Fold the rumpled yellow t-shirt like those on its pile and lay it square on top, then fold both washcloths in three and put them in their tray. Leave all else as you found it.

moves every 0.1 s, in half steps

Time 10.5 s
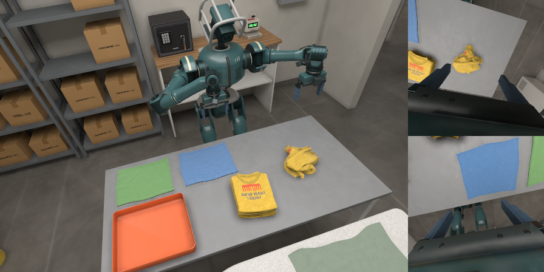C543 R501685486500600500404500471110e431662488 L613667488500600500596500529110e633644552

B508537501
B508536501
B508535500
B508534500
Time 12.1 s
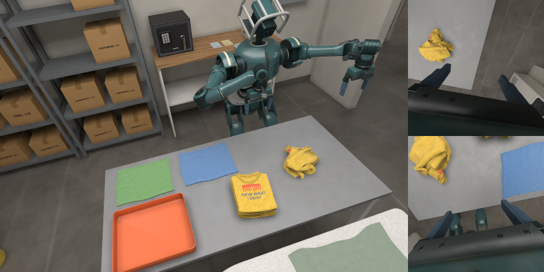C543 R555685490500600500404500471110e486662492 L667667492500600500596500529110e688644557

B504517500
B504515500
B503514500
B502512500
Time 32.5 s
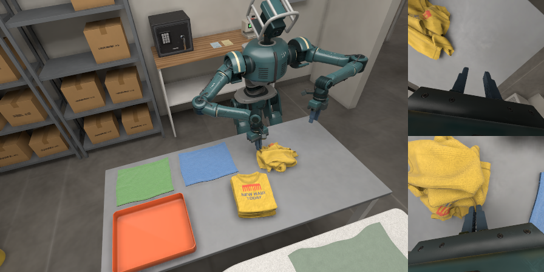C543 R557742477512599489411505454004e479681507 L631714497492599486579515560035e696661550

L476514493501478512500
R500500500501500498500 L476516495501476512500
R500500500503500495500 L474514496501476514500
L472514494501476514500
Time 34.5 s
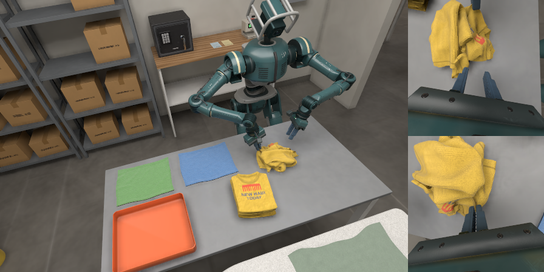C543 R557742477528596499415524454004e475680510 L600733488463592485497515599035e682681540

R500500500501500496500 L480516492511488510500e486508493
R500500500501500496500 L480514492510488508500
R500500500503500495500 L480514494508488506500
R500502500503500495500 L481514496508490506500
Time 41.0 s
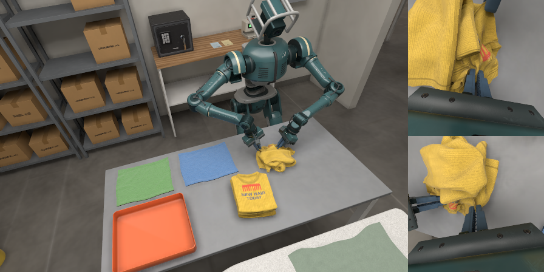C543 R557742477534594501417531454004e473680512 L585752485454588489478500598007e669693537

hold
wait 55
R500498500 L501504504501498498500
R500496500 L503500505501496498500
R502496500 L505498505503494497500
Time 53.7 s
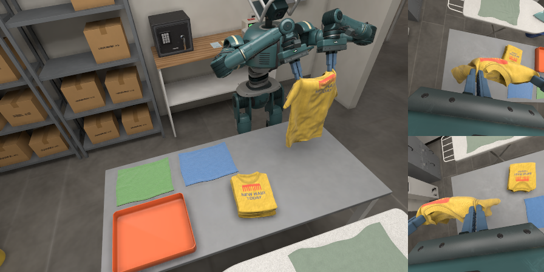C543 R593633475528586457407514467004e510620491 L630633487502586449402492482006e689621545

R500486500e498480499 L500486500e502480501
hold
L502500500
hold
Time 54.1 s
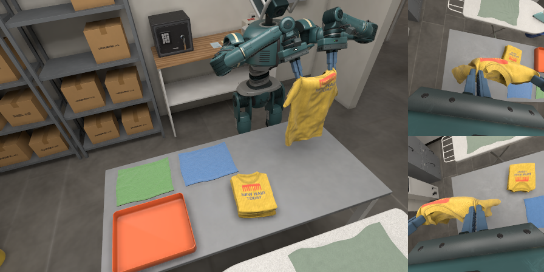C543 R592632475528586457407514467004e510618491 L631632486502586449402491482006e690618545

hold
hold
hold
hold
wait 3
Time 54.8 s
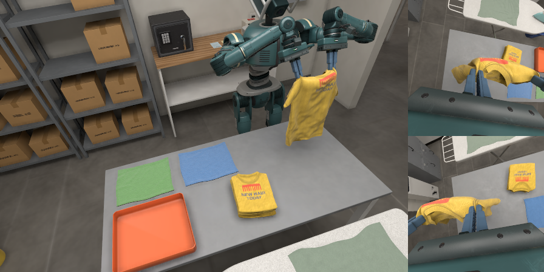C543 R593632475528586457407514467004e510618491 L631632487502586449402491482006e690618545

hold
hold
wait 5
B494500500
B484500500
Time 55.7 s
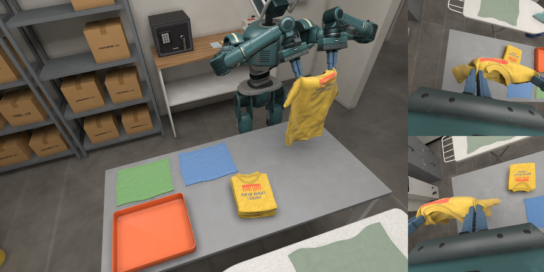C543 R592632475528586457407514467004e510617492 L631633487502586449402491482006e689618546

B471500500
B460500500
B450500500
B443500500
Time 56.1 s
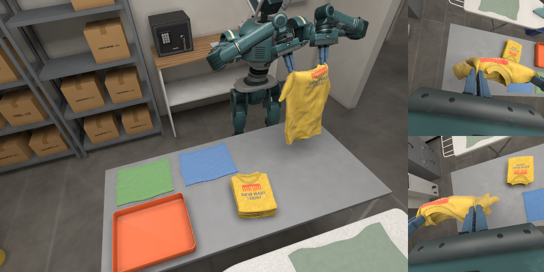C543 R588632491528586457407514467004e505618508 L626632503502586449402491482006e685618562

B439500500
B438500500
B438500500
B441500500
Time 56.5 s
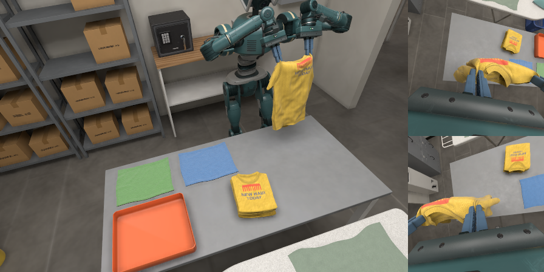C543 R580632515528586457407514467004e497617534 L618632527502586449402491482006e677618589

B447500500
B455500500
B465500500
B476500500
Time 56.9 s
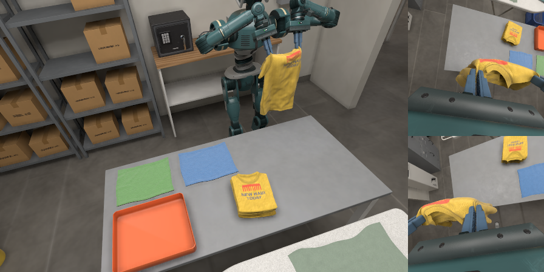C543 R573632539528586457407513467004e491617554 L611632550502586449402492482006e671618608

B488500500
hold
hold
hold
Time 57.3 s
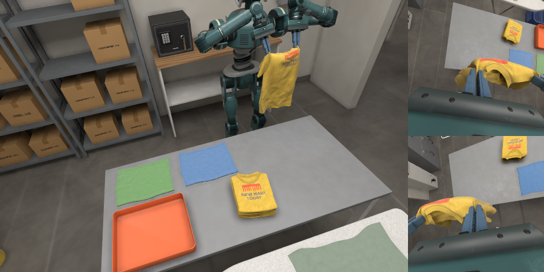C543 R573632541528586457407514467004e490617557 L611632552502586449402491482006e670618611

hold
L499498502
hold
hold
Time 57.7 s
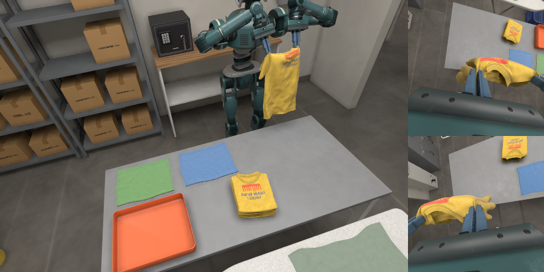C543 R573632541528586457407514467004e490617557 L611632552502586449402491482006e670618611

hold
hold
hold
hold
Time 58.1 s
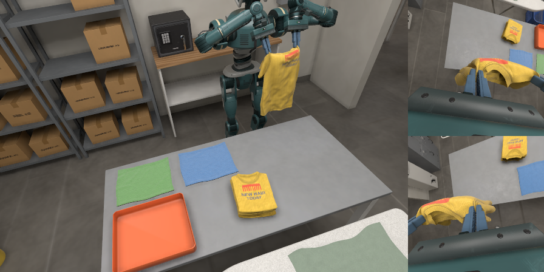C543 R573632541528586457407514467004e490617557 L611632552502586449402491482006e670618611

hold
hold
hold
hold
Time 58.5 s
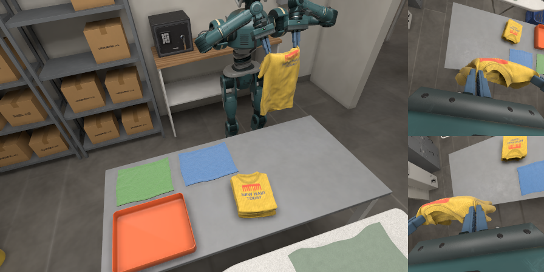C543 R573632541528586457407514467004e490617557 L611632552502586449402491482006e670618611

hold
hold
hold
hold
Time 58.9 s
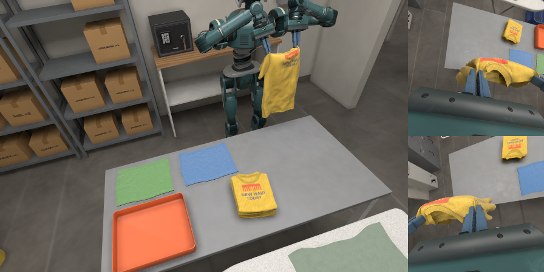C543 R573632541528586457407514467004e490617557 L611632552502586449402491482006e670618611

hold
hold
hold
hold
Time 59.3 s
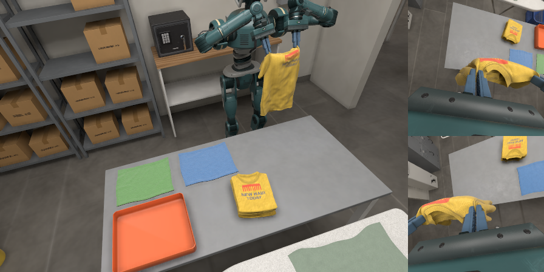C543 R573632541528586457407514467004e490617557 L611632552502586449402491482006e670618611

hold
hold
hold
hold
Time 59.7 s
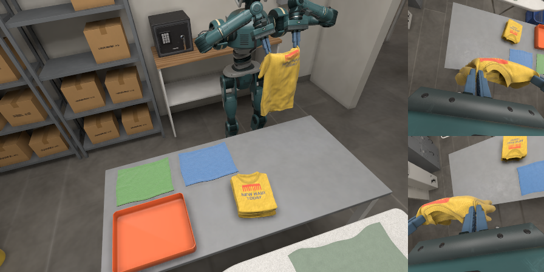C543 R573632541528586457407514467004e490617557 L611632552502586449402491482006e670618611

hold
hold
hold
hold
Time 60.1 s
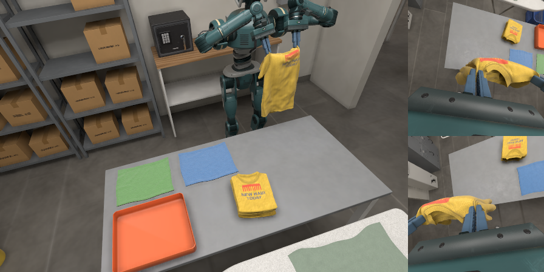C543 R573632541528586457407514467004e490617557 L611632552502586449402491482006e670618611

hold
hold
hold
hold
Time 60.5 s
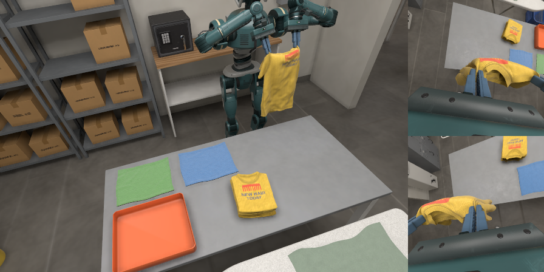C543 R573632541528586457407514467004e490617557 L611632552502586449402491482006e670618611

hold
hold
hold
hold
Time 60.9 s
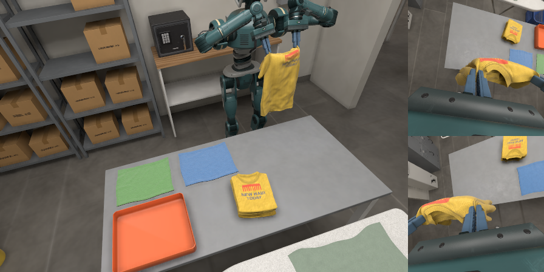C543 R573632541528586457407514467004e490617557 L611632552502586449402491482006e670618611

hold
hold
hold
hold
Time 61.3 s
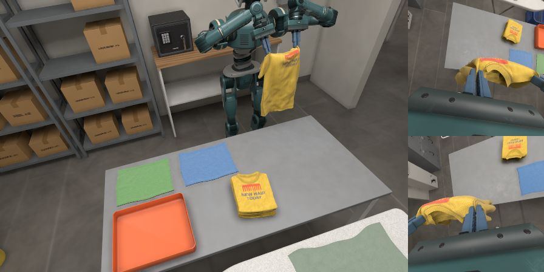C543 R573632541528586457407514467004e490617557 L611632552502586449402491482006e670618611

hold
hold
hold
R496506507502500501500 L498506509502500501500
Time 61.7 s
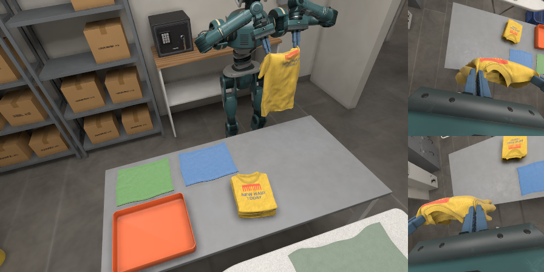C543 R573632541528586457407514467004e490617557 L611632552502586449402491482006e670618611

R489514515504500501500 L494512518504500501500e506492509
R487520522506500501500 L491518525507498503500e507484513
R487522526507500503500 L488520527507498503500e506492509
R485526526509500504500 L484524528509498504500
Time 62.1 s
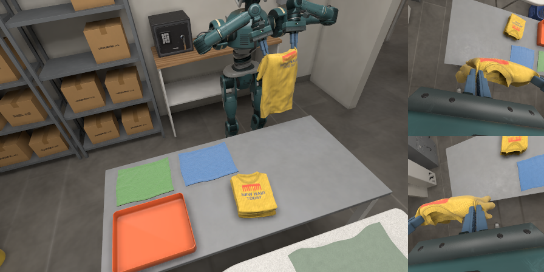C543 R570636545527588460407514467004e488619557 L609636557501588452402491481006e671616613

R484532526511498504500 L484530530511498504500
R484534526511498504500 L484534528511498504500
R485536524511500504500 L487536522512498506500
R490542517512500506500 L493540514512498506500
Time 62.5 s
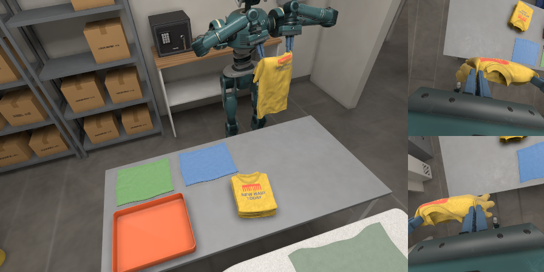C543 R566643551525591468406514468004e485623557 L605643563498592460403489478006e671619612

R496546509513498505500 L500542508513498505500
R499550504513498503500 L501544504513500505500
R500554502513500503500 L500546502513500505500
R500554500513500505500 L500550500513500503500
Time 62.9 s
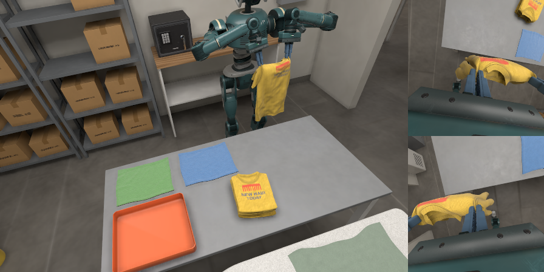C543 R566655552522595478406514468004e484629557 L605653564495595469404488477006e672625612

R498552499512498506500 L501554498513500503500
R500552500511498504500 L500552498511500504500
R500552500511500504500 L498548500511500504500
R500548500511500504500 L498546500511500504500
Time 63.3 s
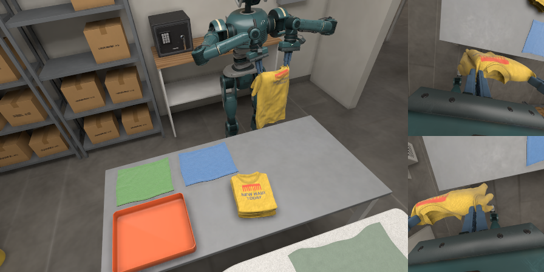C543 R566666552519597487406514469004e484635557 L605664564493597478404487475006e672631611

R498544500511500502500 L500544500509500504500
R500540500509500502500 L500540500509500502500
R502536500507500503500 L500536500509500502500
R502530500507498503500 L500530500507500503500
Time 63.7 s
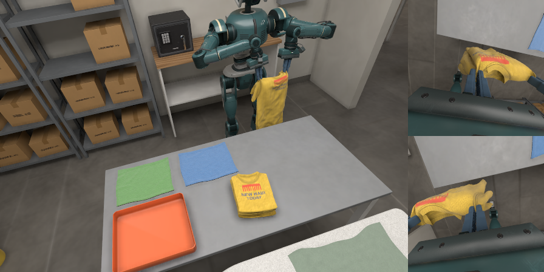C543 R566676552517598493406514469004e484640557 L605674564490598486404487475006e672636611

R500524500 L500522502505500503500
R500514500502500500500 L500512502
hold
hold
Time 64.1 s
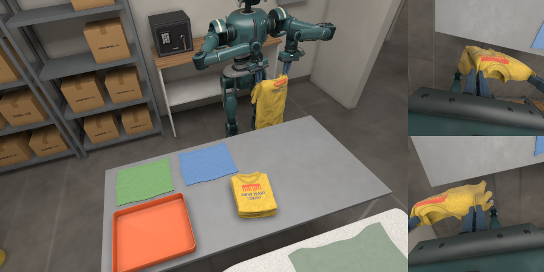C543 R566679552516599496406514469004e484642557 L605677564489599488404486474006e672638612

hold
hold
hold
L500498498
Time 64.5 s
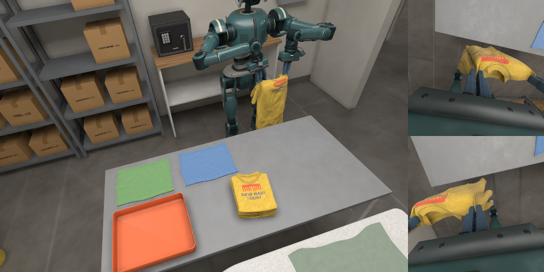C543 R566679552516599496406514469004e484642557 L605677564489599488404486474006e672638612

hold
hold
hold
hold
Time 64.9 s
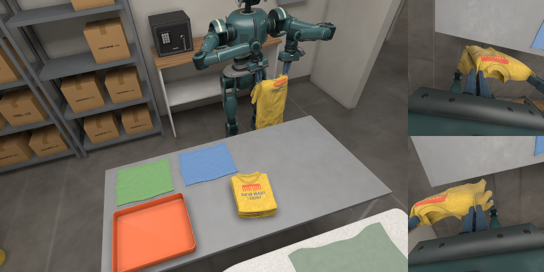C543 R566679552516599496406514469004e484642557 L605677564489599488404486474006e672638611

hold
hold
hold
R500506500e502502500 L500506500e500502500
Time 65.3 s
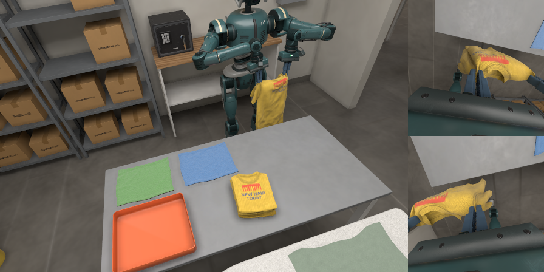C543 R566679552516599496406514469004e484642557 L605677564489599488404486474006e672638611

R500518500e502514500 L500518500e500512500
R500530500e502528500 L500530500e500528500
R500538500e502540500 L500540500e500540500
R500546500e500546500 L502548500e500546500
